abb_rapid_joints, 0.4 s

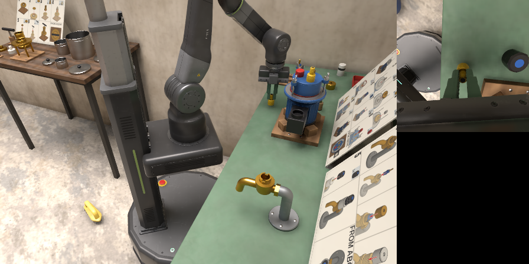R joints -15 23 111 0 46 130, 411 27 809, 0 0 -100, 91 -42 0, 12. Torso joints 320. Base. Camera -49 -948 1459, 12 78 -61, 98 -20 -6
MoveAbsJ [-15.1,22.5,111.1,0.0,46.3,129.8], vmax, fine, tool0;
g_MoveTo 11.7;
Set_torso [320.3];
Set_base [0.0,0.0,0.0];

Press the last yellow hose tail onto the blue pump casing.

MoveAbsJ [-14.6,13.1,103.9,0.0,63.0,129.2], vmax, fine, tool0;
g_MoveTo 0.0;
Set_base [-0.1,0.1,0.0];
